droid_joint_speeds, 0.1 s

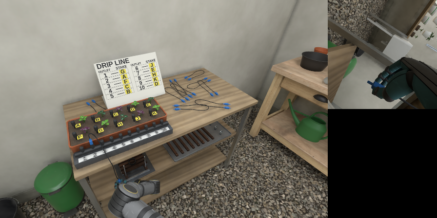R joints 144 -83 142 100 -28 -95 -46, 541 146 613, 91 29 -29, -31 95 0, 8, tips 12 27 104, 18 47 106, 3 48 105. Torso joints 397. Base. Camera -14 125 1544, 71 -32 -63, -41 -91 0

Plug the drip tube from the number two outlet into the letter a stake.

[-0.39, 0.60, 0.03, 0.92, 0.11, -0.01, -0.06, 1.00, 0.000, 0.000, 0.000, 0.000, 0.000, 0.000, 0.000, 0.000, 0.000, -0.005, 0.000, 0.000, 0.00]
